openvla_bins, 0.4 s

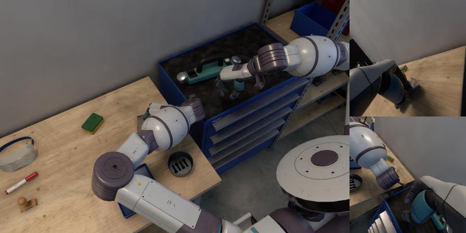R 217 -93 1051, 3 57 82, -86 -40 31, 20, tips 22 38 153, 30 78 154, 6 78 154. L -107 19 1218, -38 47 80, 91 36 22, 0, tips 21 -47 154, 30 -64 155, 5 -60 154. Camera 1032, -3 -57 -82

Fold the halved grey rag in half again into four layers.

128 128 128 128 128 128 42 128 128 128 128 128 128 128 128 128 129 128 128 128 128 128 0 127 129 129 128 127 129 128 127 129
